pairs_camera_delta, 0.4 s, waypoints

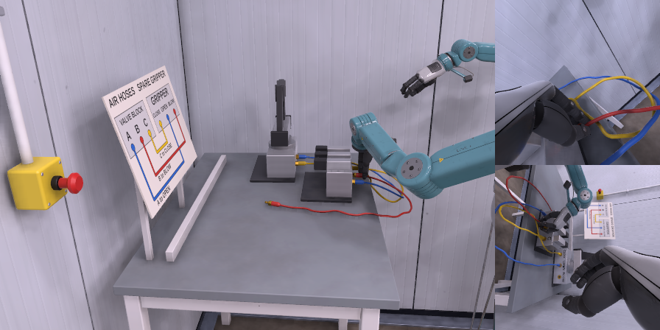R 580 -256 1617, -42 57 71, -81 11 -57, 26, tips 15 26 124, 21 68 126, 4 67 125. L 386 29 1498, 5 93 36, -18 36 -92, 4, tips 16 -35 124, 22 -51 126, 5 -57 125. Base. Camera 1520, -5 -93 -36

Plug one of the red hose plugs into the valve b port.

R: position x=-2 y=+1 z=+1 rotation rx=+0.0 ry=+0.0 rz=-0.1 thumb thumb_x=+0 thumb_y=+0 thumb_z=+0 index index_x=+0 index_y=+0 index_z=+0 middle middle_x=+0 middle_y=+0 middle_z=+0 | L: position x=-17 y=+1 z=+0 rotation rx=+0.0 ry=-0.7 rz=+0.2 grip=-4 thumb thumb_x=+4 thumb_y=-36 thumb_z=-18 index index_x=-3 index_y=+27 index_z=-14 middle middle_x=+0 middle_y=+13 middle_z=-6 | base forward=+0 left=+0 turn_left=+0.0
